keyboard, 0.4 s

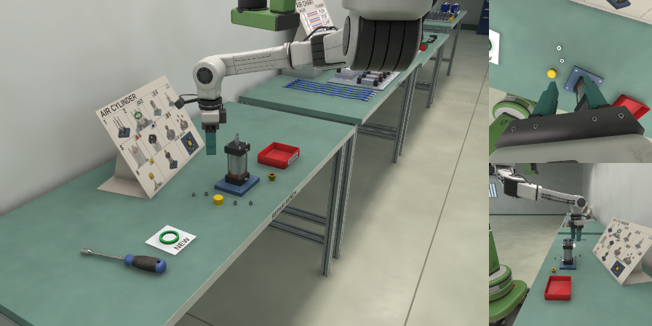R -97 529 1157, 0 100 0, -8 0 100, 50. Base. Camera 684, 0 45 89, 100 -1 0

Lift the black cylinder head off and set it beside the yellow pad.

> d52 r61 w27 e23 z22
